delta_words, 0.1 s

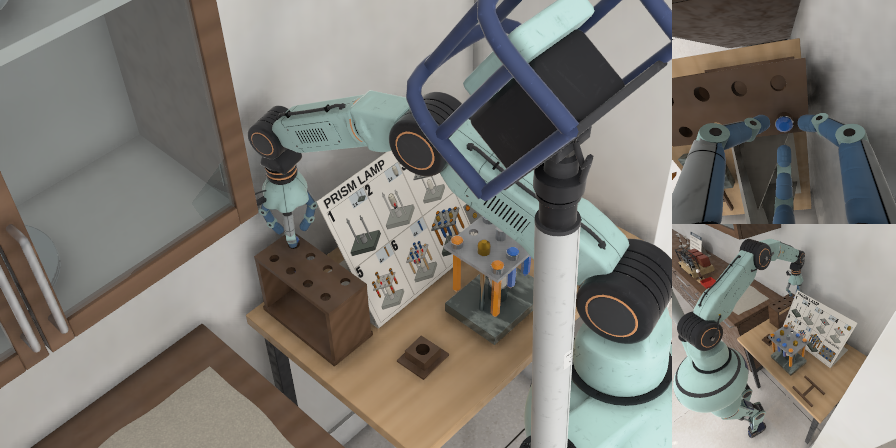R -197 1273 1298, 0 100 0, -9 0 100, 38, tips 0 -27 146, 23 14 146, -24 14 147. Base. Camera 2231, -6 70 72, 100 9 0

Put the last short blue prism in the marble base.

R down 16 open 1t500500500i500500500m500500499 B500500500
